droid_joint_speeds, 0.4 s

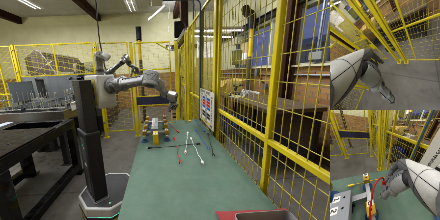R joints 25 98 -47 124 100 -18 21, 519 -378 1011, -6 48 -88, 97 22 6, 2, tips 18 38 122, 19 62 124, 7 49 68, -11 47 60. L joints 77 73 -35 124 81 -101 65, 578 264 1340, 0 0 -100, -100 0 0, 73, tips 9 10 133, 17 -112 134, 7 -47 81, -11 -44 72. Torso joints 792. Base. Camera -522 -1493 1369, 64 73 -22, 74 -67 -4

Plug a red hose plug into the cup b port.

[-0.23, 0.05, -0.01, 0.08, 0.35, 0.05, -0.29, 1.00, 0.000, 0.000, 0.000, 0.000, 0.000, 0.000, 0.000, 0.000, 0.000, 0.000, 0.000, 0.000, 0.00, -0.01, -0.01, -0.01, -0.01, 0.00, 0.00, 0.29, 0.000, 0.000, 0.000, 0.000, 0.000, 0.000, 0.000, 0.000, 0.000, 0.000, 0.000, 0.000, 0.000, 0.000, 0.000, 0.000]
